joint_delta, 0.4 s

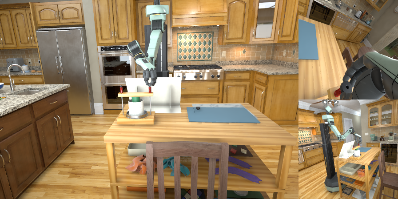R joints 23 37 84 31 -98 -48, 707 -148 260, -1 0 -100, 82 57 0, 24, tips 19 35 148, 31 79 150, 8 78 149, -14 48 76. Torso joints 842. Base. Camera 1943 -247 496, -96 7 -27, 9 100 -3

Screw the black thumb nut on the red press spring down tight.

R442423641279573857485t502520494i498487497m500490496r500501495 B500500500
